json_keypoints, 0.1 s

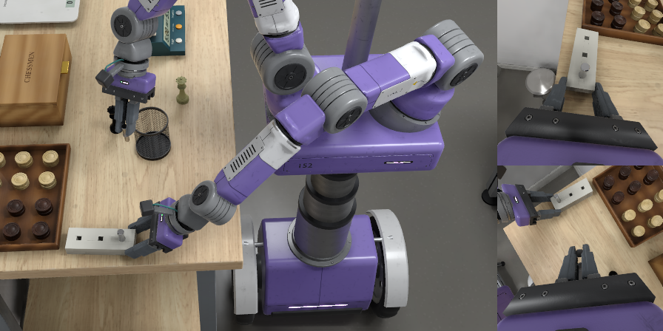R 111 -502 165, 42 -16 -89, -36 -93 0, 12. L 301 -491 21, -5 -74 -67, -100 7 0, 49. Camera 1017 -335 1251, -59 6 -81, 6 100 3
{"right": {"points": [60.8, -482.3, 272.1, 116.7, -486.8, 164.8, 105.1, -517.0, 164.9]}, "left": {"points": [307.5, -402.1, 101.9, 266.6, -488.3, 21.4, 335.6, -493.3, 21.4]}}

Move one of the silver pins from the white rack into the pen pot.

{"right": {"points": [14.1, -458.8, 271.8, 67.2, -464.9, 163.9, 61.3, -484.1, 163.9]}, "left": {"points": [307.7, -401.9, 102.2, 271.7, -488.6, 21.7, 330.9, -492.9, 21.7]}}
